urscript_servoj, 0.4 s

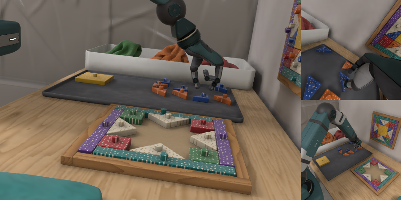R joints -16 44 97 0 22, 673 203 842, 1 24 -97, 100 -3 1, 12, tips 15 28 124, 15 66 126, 7 44 74. Torso joints 591. Base. Camera 586 -661 1033, -7 96 -28, 99 10 9
servoj([-0.2786, 0.7728, 1.6846, -0.0041, 0.3853])
rq_move(224)
set_thumb([0.015, 0.028, 0.124])
set_index([0.015, 0.066, 0.126])
set_middle([0.007, 0.044, 0.074])
set_torso([0.591])
set_base([0.000, 0.000, 0.0000])

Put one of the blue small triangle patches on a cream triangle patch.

servoj([-0.2789, 0.8009, 1.6741, -0.0212, 0.3848])
set_index([0.015, 0.066, 0.125])
set_middle([0.007, 0.044, 0.073])
set_base([0.000, 0.000, -0.0002])
